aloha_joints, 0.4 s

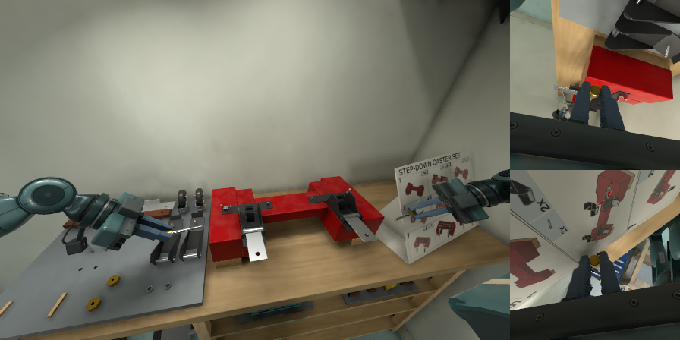R joints 76 91 -93 53 153 -94 24, 344 -585 156, 34 75 -58, -80 -9 -59, 14. L joints 80 57 -80 109 115 -59 135, 436 111 184, 1 -70 -71, 100 2 0, 14. Torso joints 433. Base. Head -15 31. Camera 116 -24 525, 83 -23 -52, -27 -96 0
[1.395, 1.000, -1.404, 1.909, 2.013, -1.022, 2.353, 0.12, 1.318, 1.594, -1.626, 0.928, 2.676, -1.643, 0.417, 0.12, 0.433, 0.000, 0.000, 0.000, -0.269, 0.541]

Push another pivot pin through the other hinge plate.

[1.395, 1.000, -1.403, 1.909, 2.013, -1.022, 2.353, 0.00, 1.315, 1.554, -1.608, 0.922, 2.696, -1.567, 0.486, 0.00, 0.433, 0.000, 0.000, 0.000, -0.268, 0.542]
